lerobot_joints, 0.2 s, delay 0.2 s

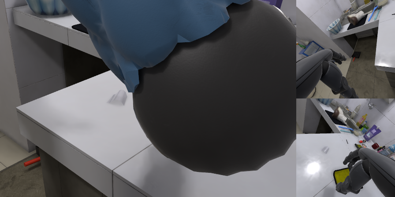R joints -38 32 24 132 24 -65 27, 281 -434 153, -1 0 -100, 95 -32 -1, 57, tips 17 9 124, 27 82 125, 6 84 125, -13 40 67. L joints 15 -4 -56 111 -21 -100 49, 361 -41 186, 0 0 -100, -100 0 0, 96, tips 17 13 122, 29 -106 123, 6 -107 125, -18 -107 121. Torso joints 507. Camera -282 -376 409, 87 -8 -48, -7 -100 4
{"right_j1.pos": -37.6, "right_j2.pos": 31.9, "right_j3.pos": 23.6, "right_j4.pos": 132.1, "right_j5.pos": 23.6, "right_j6.pos": -64.8, "right_j7.pos": 27.1, "right_grip.pos": 60, "right_thumb_x.pos": 17.1, "right_thumb_y.pos": 9.4, "right_thumb_z.pos": 123.8, "right_index_x.pos": 26.8, "right_index_y.pos": 82.2, "right_index_z.pos": 124.6, "right_middle_x.pos": 5.6, "right_middle_y.pos": 83.9, "right_middle_z.pos": 124.7, "right_ring_x.pos": -13.1, "right_ring_y.pos": 40.2, "right_ring_z.pos": 67.1, "left_j1.pos": 15.5, "left_j2.pos": -3.7, "left_j3.pos": -55.5, "left_j4.pos": 111.2, "left_j5.pos": -21.0, "left_j6.pos": -100.0, "left_j7.pos": 49.1, "left_grip.pos": 100, "left_thumb_x.pos": 16.9, "left_thumb_y.pos": 12.6, "left_thumb_z.pos": 122.0, "left_index_x.pos": 29.1, "left_index_y.pos": -106.0, "left_index_z.pos": 123.5, "left_middle_x.pos": 5.6, "left_middle_y.pos": -106.9, "left_middle_z.pos": 124.6, "left_ring_x.pos": -18.0, "left_ring_y.pos": -107.0, "left_ring_z.pos": 121.0, "t1.pos": 506.9}

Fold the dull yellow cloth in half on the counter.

{"right_j1.pos": -29.8, "right_j2.pos": 24.5, "right_j3.pos": 27.2, "right_j4.pos": 122.6, "right_j5.pos": 11.8, "right_j6.pos": -70.2, "right_j7.pos": 38.2, "right_grip.pos": 40, "right_thumb_x.pos": 18.0, "right_thumb_y.pos": 26.0, "right_thumb_z.pos": 121.5, "right_index_x.pos": 25.6, "right_index_y.pos": 73.1, "right_index_z.pos": 123.6, "right_middle_x.pos": 5.6, "right_middle_y.pos": 75.5, "right_middle_z.pos": 123.2, "right_ring_x.pos": -13.1, "right_ring_y.pos": 40.2, "right_ring_z.pos": 64.3, "left_j1.pos": 15.5, "left_j2.pos": -3.7, "left_j3.pos": -55.5, "left_j4.pos": 111.2, "left_j5.pos": -21.0, "left_j6.pos": -100.0, "left_j7.pos": 49.1, "left_grip.pos": 100, "left_thumb_x.pos": 16.9, "left_thumb_y.pos": 12.6, "left_thumb_z.pos": 122.0, "left_index_x.pos": 29.1, "left_index_y.pos": -106.0, "left_index_z.pos": 123.5, "left_middle_x.pos": 5.6, "left_middle_y.pos": -106.9, "left_middle_z.pos": 124.6, "left_ring_x.pos": -18.0, "left_ring_y.pos": -107.0, "left_ring_z.pos": 121.0, "t1.pos": 506.9}
